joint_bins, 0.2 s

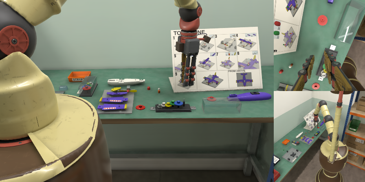R joints 45 53 -4 90 0 42 -151, 515 -476 109, -1 1 -100, -96 -27 1, 30. Torso joints 292. Camera -452 -251 525, 90 -2 -43, -4 -100 -4

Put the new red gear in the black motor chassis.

135 146 124 100 127 141 132 58 128
